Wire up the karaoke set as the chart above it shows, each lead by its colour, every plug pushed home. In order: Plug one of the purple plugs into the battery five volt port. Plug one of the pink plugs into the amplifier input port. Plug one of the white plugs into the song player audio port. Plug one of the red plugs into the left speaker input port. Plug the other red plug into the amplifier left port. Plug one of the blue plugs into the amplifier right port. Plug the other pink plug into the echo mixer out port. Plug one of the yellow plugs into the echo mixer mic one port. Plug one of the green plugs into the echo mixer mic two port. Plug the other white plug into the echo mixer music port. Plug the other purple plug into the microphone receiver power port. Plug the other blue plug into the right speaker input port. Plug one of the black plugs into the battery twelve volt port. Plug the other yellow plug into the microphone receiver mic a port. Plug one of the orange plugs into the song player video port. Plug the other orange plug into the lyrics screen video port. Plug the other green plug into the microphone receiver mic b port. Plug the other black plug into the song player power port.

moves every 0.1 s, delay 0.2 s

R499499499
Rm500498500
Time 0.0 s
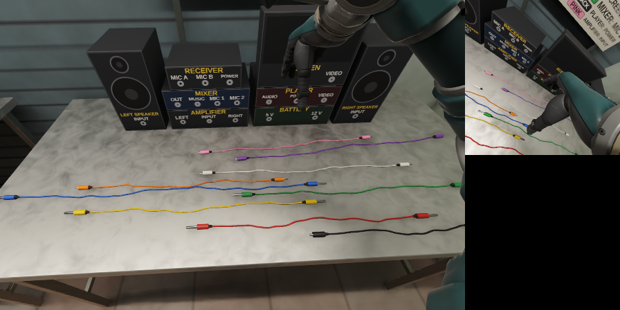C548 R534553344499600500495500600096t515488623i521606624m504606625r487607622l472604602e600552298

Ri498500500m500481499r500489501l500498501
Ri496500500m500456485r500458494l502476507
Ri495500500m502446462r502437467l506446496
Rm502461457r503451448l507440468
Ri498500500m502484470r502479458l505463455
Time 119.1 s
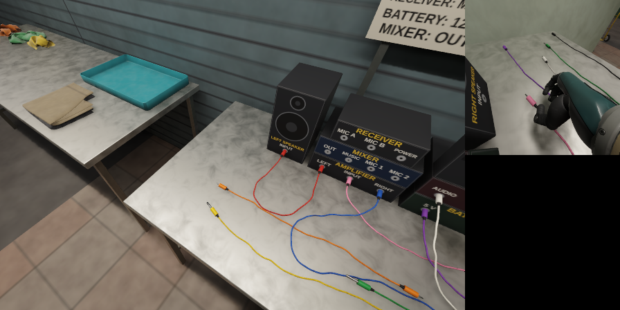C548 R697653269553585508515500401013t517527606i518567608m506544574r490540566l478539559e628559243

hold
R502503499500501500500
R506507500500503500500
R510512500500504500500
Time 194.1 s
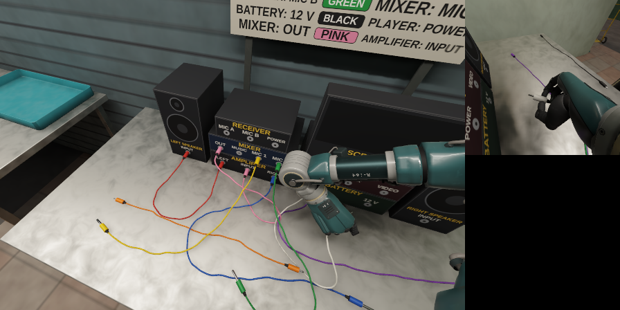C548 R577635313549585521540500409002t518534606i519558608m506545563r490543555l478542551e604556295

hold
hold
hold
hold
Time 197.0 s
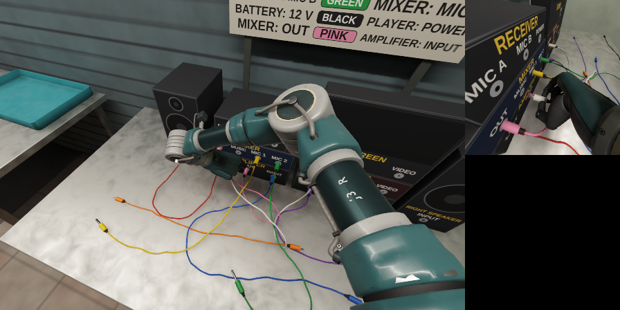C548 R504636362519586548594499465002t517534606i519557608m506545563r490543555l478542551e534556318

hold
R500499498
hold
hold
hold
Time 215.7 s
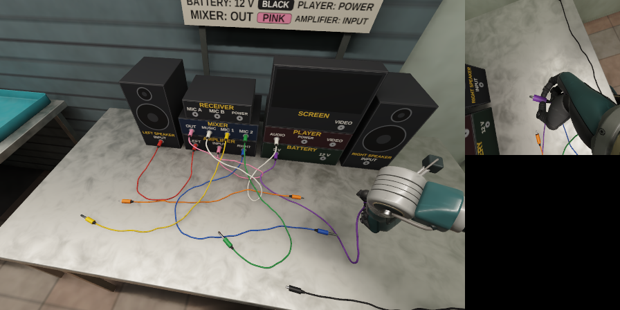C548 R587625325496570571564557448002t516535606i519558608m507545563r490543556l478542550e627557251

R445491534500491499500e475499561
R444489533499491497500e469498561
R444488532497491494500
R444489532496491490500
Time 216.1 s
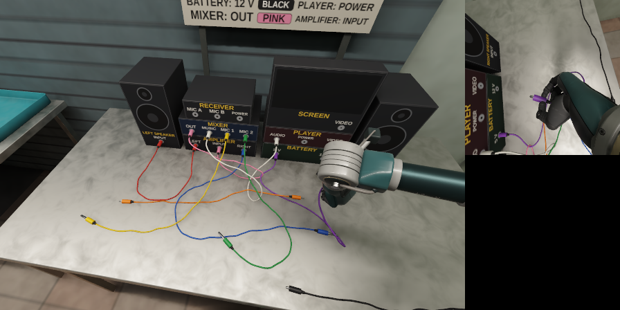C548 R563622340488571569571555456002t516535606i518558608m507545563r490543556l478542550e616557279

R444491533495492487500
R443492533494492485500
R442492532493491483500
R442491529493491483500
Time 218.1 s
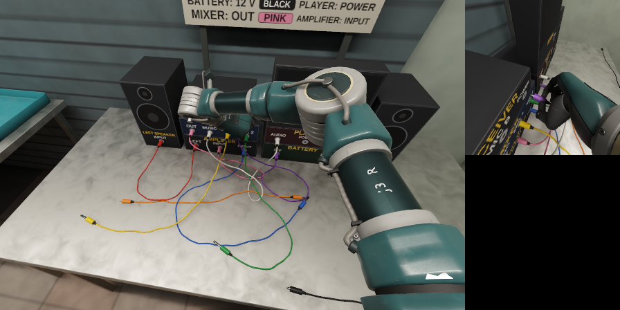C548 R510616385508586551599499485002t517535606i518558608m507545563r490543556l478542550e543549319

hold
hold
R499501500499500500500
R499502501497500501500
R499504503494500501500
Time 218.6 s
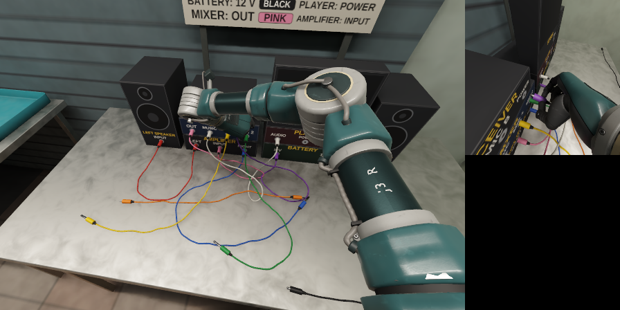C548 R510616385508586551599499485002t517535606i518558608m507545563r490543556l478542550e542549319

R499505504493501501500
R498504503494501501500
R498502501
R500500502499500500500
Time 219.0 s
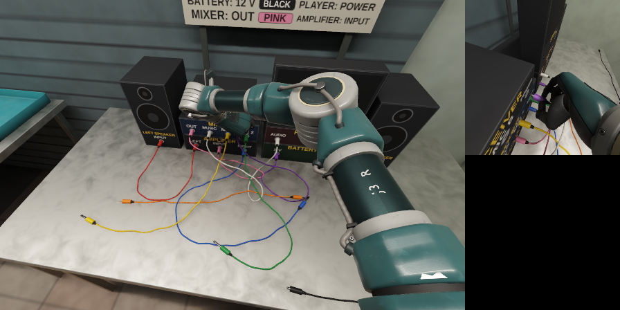C548 R509618387507590542599500484002t517535606i518558608m507545563r490543556l478542550e540552319

R500499503
R500499503
R499500501
Rt500506497i502492496
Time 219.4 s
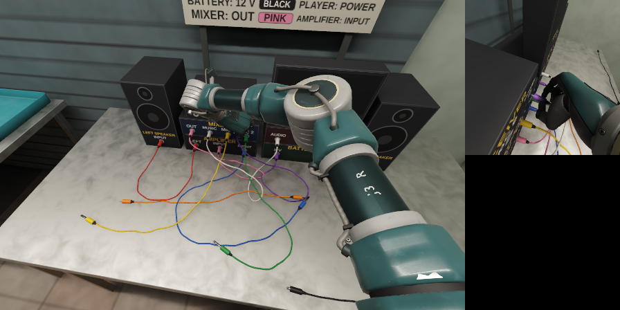C548 R510619388507591541599500484002t517535606i518558608m507545563r490543556l478542550e538552319

Rt500507496i502491495
Rt500509495i502489494
Rt501510495i502488493
R499499500t502512494i503487492
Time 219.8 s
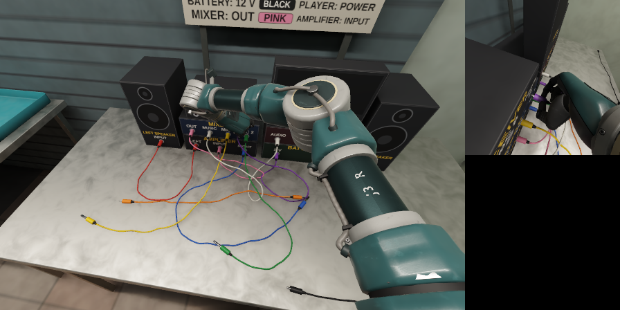C548 R510619388507591541599500484002t516535605i519558608m507545563r490543556l478542550e538552319

R499499499t502511494
R499499495t502512493i502486491
R498499490t502511494i503487492
R498499491t501507496i502491495
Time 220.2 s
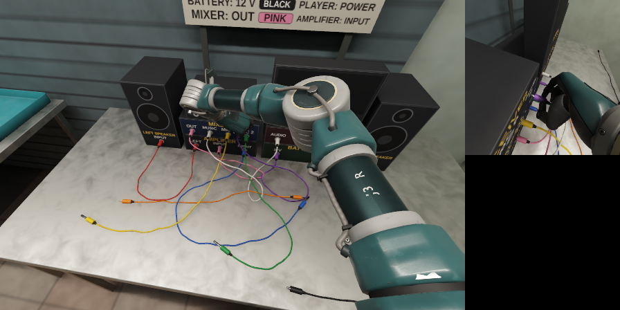C548 R510619388507591541599500484002t516535605i518557608m507545563r490543556l478542550e539552319

Rt500505497i501493496
hold
hold
hold
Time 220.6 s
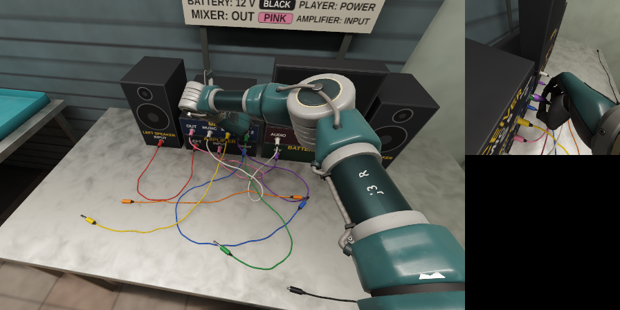C548 R509619386507591542599500484002t516535605i518558608m507545563r490543556l478542550e540552319

hold
hold
hold
hold
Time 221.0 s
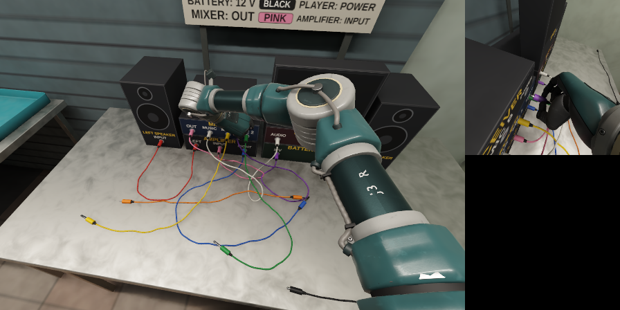C548 R509619386507591541599500484002t516535605i518558608m507545563r490543556l478542550e540552319

hold
R500498500500501500500
R501498501500502500500
R501498502500503500500
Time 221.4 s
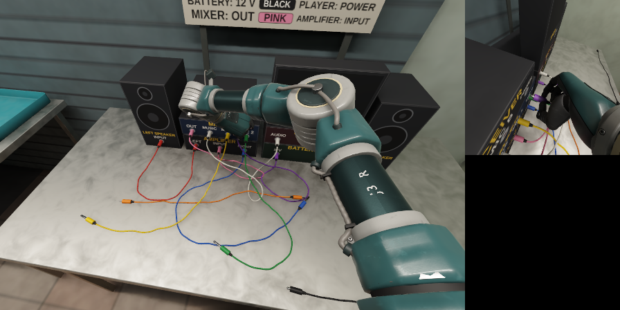C548 R509619386507591541599500483002t515535605i518558608m507545563r490543556l478542550e540552319

R500498502500503500500
R500498502
R500498502
R500499502
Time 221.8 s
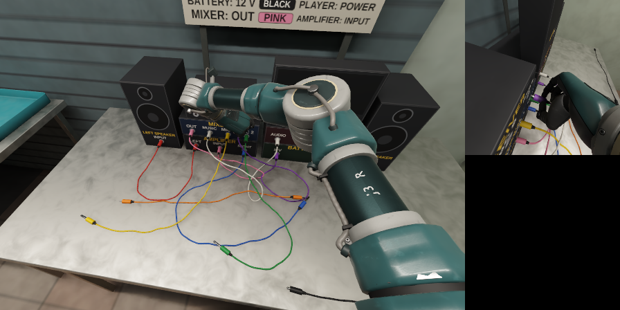C548 R510618388509591541598500480002t515535605i518558608m507545563r490543556l478542550e538552319

R500499502
hold
hold
Rt502506497i502491495
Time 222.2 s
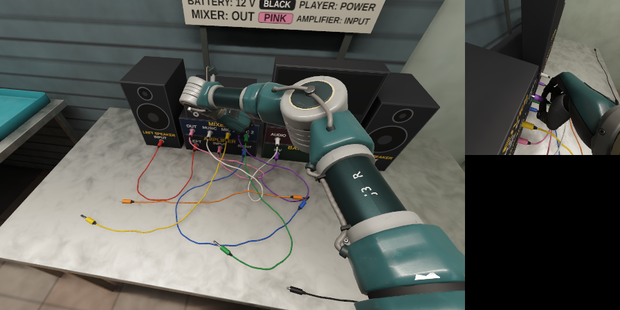C548 R510618389509591541598500480002t515535605i518558608m507545563r490543556l478542550e537552319

Rt502508496i502490494
Rt502510495i502488493
R499498499503500500500t503511494i503487492
R499496500507500499500t503513493i503486491
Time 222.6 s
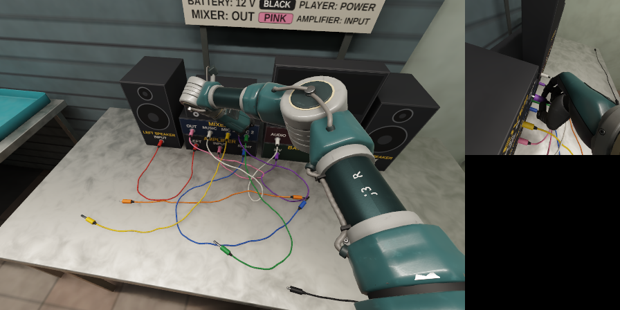C548 R510618389509591541598500480002t515535606i518558608m507545563r490543556l478542550e537552319

R499495500508500499500
R498494501507500499500
R498495502
R499496503
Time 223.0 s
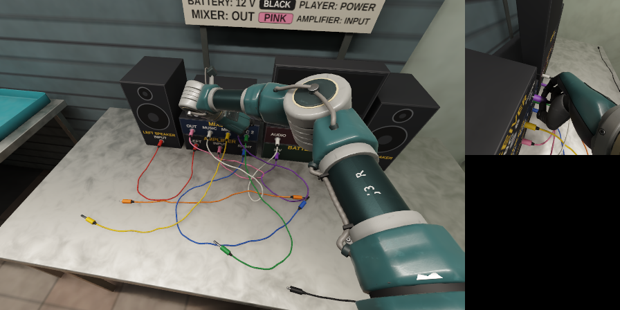C548 R510617389510586549598500480002t515535606i519558608m507545563r490543556l478542550e539551319

R499498504
R500498505
R500499506501500500500
R500499507
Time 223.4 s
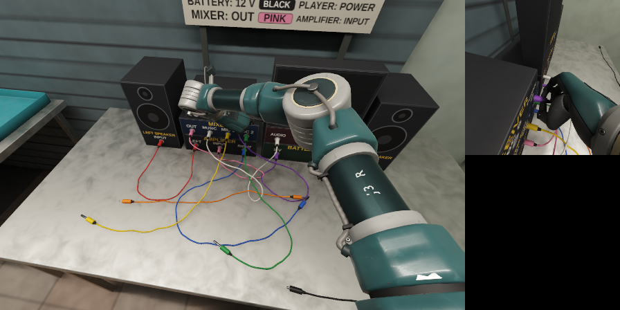C548 R510616391510586550598500480001t515535605i519558608m507545563r490543556l478542550e538551319

R500499508
R500499508
hold
R499500499500500500500
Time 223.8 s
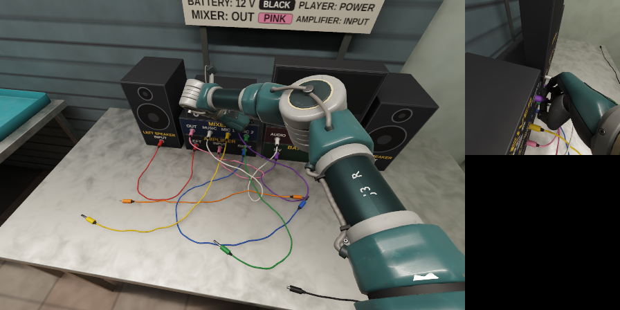C548 R510616393510586550598500480001t514535605i519558608m507545563r490543556l478542550e537552319

R499499499
hold
hold
hold
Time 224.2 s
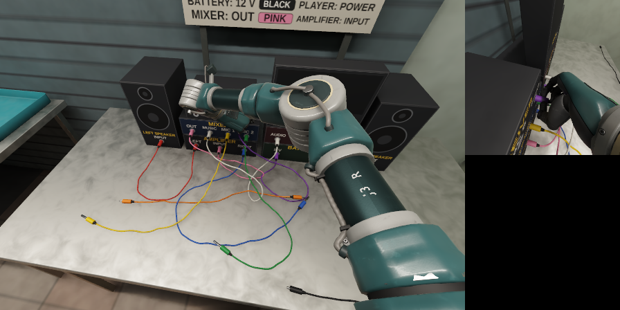C548 R510616392510586550598500480001t514535605i519558608m507545563r490543556l478542550e537552319

hold
R499498498t504510496i502487493
R499497496t502504498i501494497
R498498495t500500499i500501500
R498498495t500499500
R497495492t499498500i500502499
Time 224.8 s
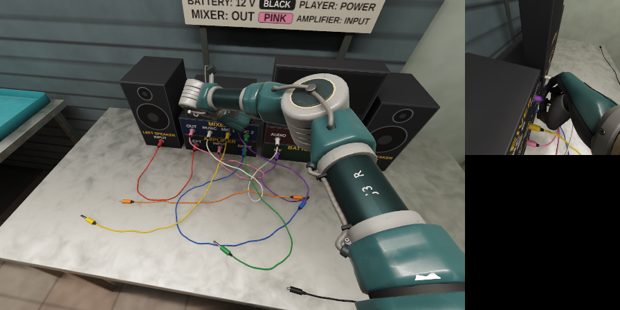C548 R510616391510586551598500480002t515535605i519558609m507545563r490543556l478542550e538551318

R497490488t499497501i500502499
R496484481500501500500t499495501i499505500m500500501
R497480473500503500500t501495500i499507500m500499505r500499502l500499501
R500481463500505500500t502496500i499505500m500498507r500498506l500499504
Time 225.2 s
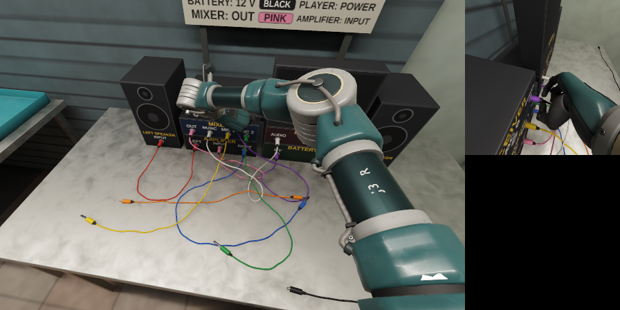C548 R509612386510586550598501480008t514531606i519562608m507545563r490543556l478542550e540548319

R506487455500508499500m500499507r500498504l501497506e516484498
R520504454500510499500t502499501m500500506r500498506l501499504e520488498
R533520457500511499500r500499505e528498498
R540530461500512500500t501500500m500500503r500499505l500500502e528502498
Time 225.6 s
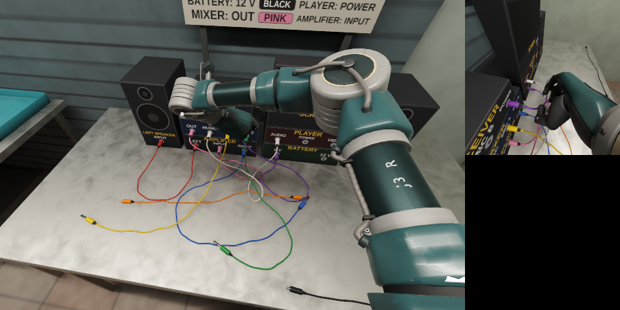C548 R513607369516585550595500470013t516527606i518567608m507543571r490541561l478540556e549541318

R541535462500512500500r500500502e528505497
R540535462500512500500r500500501l500500502e527511497
R539535461499512499500
R540534463499511499500l500500501
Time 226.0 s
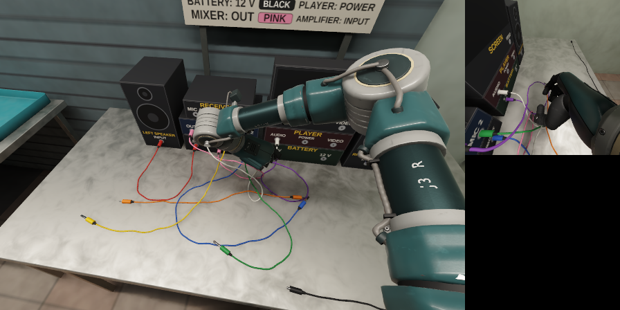C548 R531621353524585548589501454013t517527606i518567608m507543574r490540566l478540558e561543317

R541534465500511500500
R539534468500511500500
R533535473500510500500l501499501
R524535481500509500500e517527493
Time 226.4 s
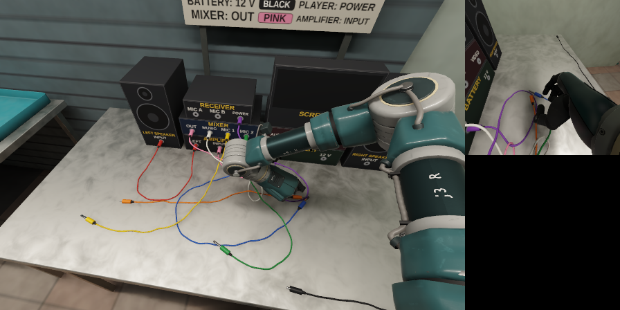C548 R548637338532585543580501440013t517527606i518567608m507543574r490540566l478540559e574551314

R515533489500507500500
R508525496500505499500
R503516500500503499500
R500508500
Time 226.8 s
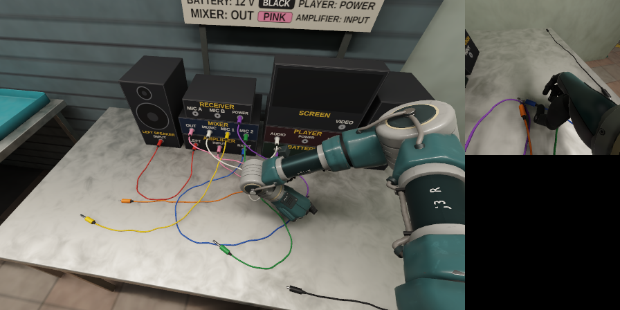C548 R556650333536584539573500432013t517527606i518567608m507543574r490540566l479539560e578560312

hold
R499500499
hold
R500500499
R502503501
R505507503
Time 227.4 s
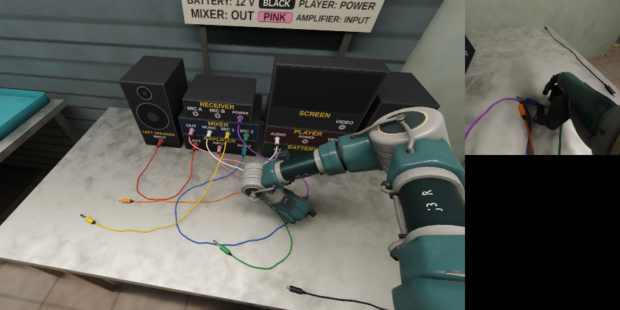C548 R557652333537584539572500431013t517527606i518567608m507543574r490540566l479539560e578562312

R508512507
R509516509500501500500
R507517507
R504516504
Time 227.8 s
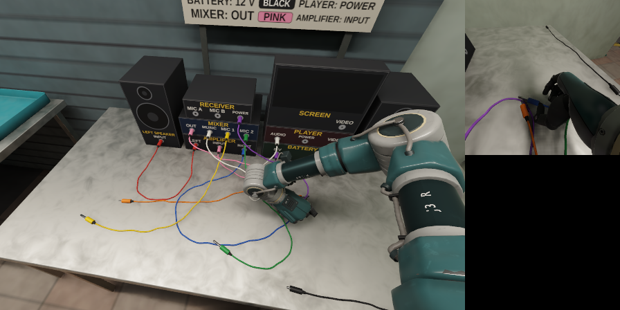C548 R560656335537584539572500431013t517527606i518567608m507543574r490540566l479539560e578565312

R501511501
R499506499
hold
hold
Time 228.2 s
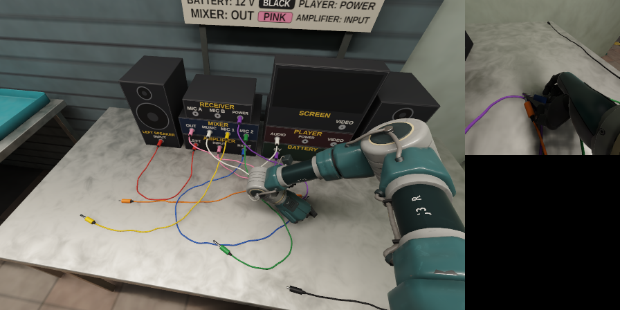C548 R561662337538584538572500430013t518527606i518567608m507543574r490540566l479539560e576568312

hold
Rm499500500
Rt499505500i500495500
hold
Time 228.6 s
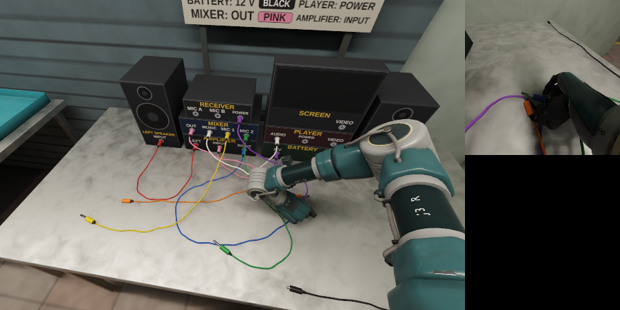C548 R561662337537584539572500430013t518527606i518567608m507543574r490540566l479539560e577568312

Ri500495500
R500501498499500500500i500495500
Ri500495500
Rt499503500i500495500
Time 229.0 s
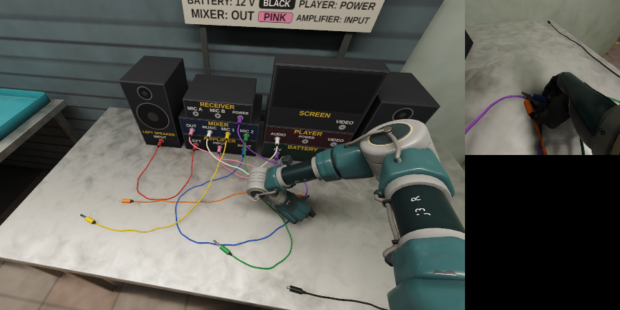C548 R561662337537584539572500430007t518530606i518562608m506543574r490540566l479539560e577568312

Rt500504500i501495500
Rt499504500i500499500
Rt500505498i501494497m501501499r500500499l500500499
Rt500511494i502489493m501500497r500500497l500500497
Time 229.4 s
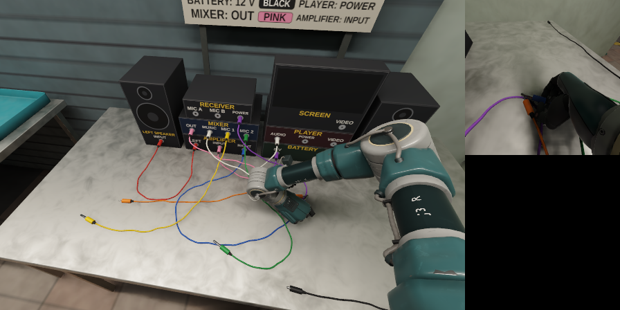C548 R561662337537585538572500430003t518532607i518558609m506543574r490540566l479539560e577568312

Rt501516491i503484490
Ri503485491m500500497r500500497l501501497
Rm500500497r500500497
Rm500500497r500500497l501501498
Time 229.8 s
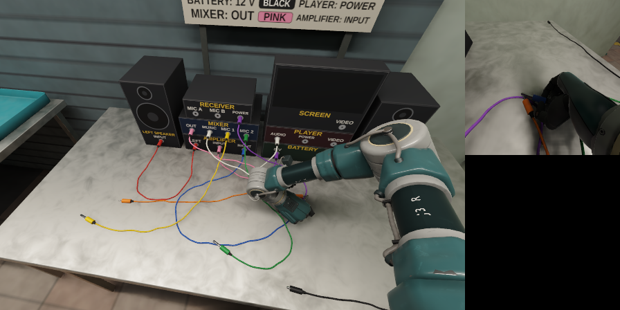C548 R561663337537585538572500430001t518534606i519556607m507543571r490540563l479539557e577568312

R500497499m500500497r500500497l500500498
R501492499
R500483498500499500500t501514493i502486492m500500497r500501497l500500498
R499474497500497500500t500509496i501490495m500500497l500501498
